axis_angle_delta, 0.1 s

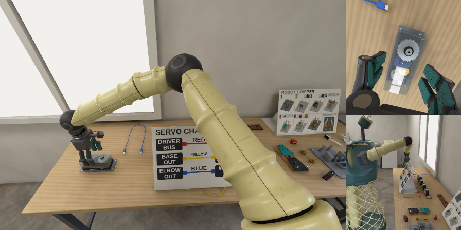R 611 345 909, 0 -1 -100, -100 6 0, 78. Base. Head -6 37. Camera 137 -9 1493, 80 -8 -60, -10 -99 0

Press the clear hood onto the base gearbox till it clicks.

position: -0.1 0.0 3.5; rotation: -0.27 0.94 -0.21 0.1
base: 0.0 0.0 0.0
head: 0.1 0.1
